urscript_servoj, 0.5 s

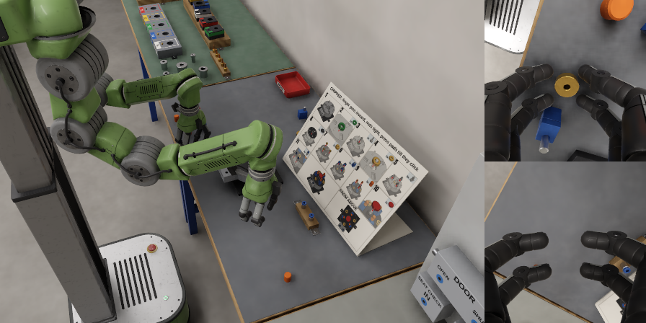R joints 30 -11 56 73 109 161 38, 425 -399 123, 0 0 -100, 76 65 0, 29, tips 18 -23 130, 18 23 131, -18 23 131, -18 -23 130. L joints -30 -17 30 94 129 136 2, 363 31 15, 0 0 -100, 92 39 0, 25, tips 19 21 147, 18 -20 146, -18 -21 147, -18 21 146. Torso joints 801. Base. Camera 135 -1057 1012, 25 67 -70, 94 -35 -1
servoj([0.5279, -0.2000, 0.9767, 1.2690, 1.8951, 2.8077, 0.6595]) # right
rq_move(196) # right
set_thumb([0.018, -0.023, 0.130]) # right
set_index([0.018, 0.023, 0.131]) # right
set_middle([-0.018, 0.023, 0.131]) # right
set_ring([-0.018, -0.023, 0.130]) # right
servoj([-0.5289, -0.2977, 0.5216, 1.6465, 2.2537, 2.3737, 0.0423]) # left
rq_move(205) # left
set_thumb([0.019, 0.021, 0.147]) # left
set_index([0.018, -0.020, 0.146]) # left
set_middle([-0.018, -0.021, 0.147]) # left
set_ring([-0.018, 0.021, 0.146]) # left
set_torso([0.801])
set_base([0.000, 0.000, 0.0000])

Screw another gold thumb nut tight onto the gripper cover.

set_thumb([0.018, -0.023, 0.131]) # right
set_middle([-0.018, 0.023, 0.130]) # right
set_ring([-0.018, -0.022, 0.131]) # right
servoj([-0.5287, -0.2979, 0.5199, 1.6465, 2.2546, 2.3710, 0.0435]) # left
rq_move(235) # left
set_thumb([0.019, 0.011, 0.147]) # left
set_index([0.018, -0.014, 0.146]) # left
set_middle([-0.018, -0.012, 0.147]) # left
set_ring([-0.018, 0.013, 0.146]) # left
set_base([0.000, 0.000, 0.0001])
